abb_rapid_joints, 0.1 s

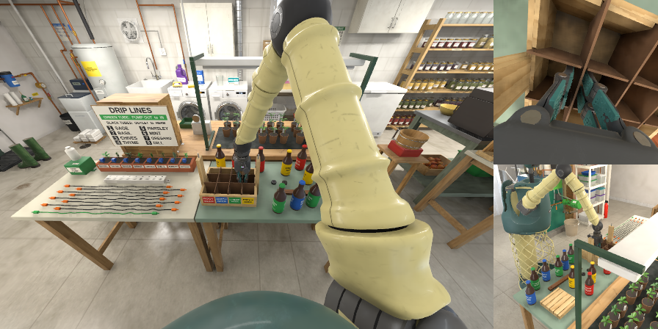R joints 133 11 0 106 -15 -28 33, 724 -305 886, 0 1 -100, 47 88 1, 18. Torso joints 655. Base. Camera 128 -38 1515, 70 -34 -62, -44 -90 0
MoveAbsJ [133.2,11.2,-0.3,105.6,-14.7,-27.7,32.6], vmax, fine, tool0;
g_MoveTo 18.0;
Set_torso [654.6];
Set_base [0.0,0.0,0.0];

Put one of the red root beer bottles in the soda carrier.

MoveAbsJ [133.2,11.2,-0.3,105.6,-14.7,-27.8,32.6], vmax, fine, tool0;
g_MoveTo 18.6;
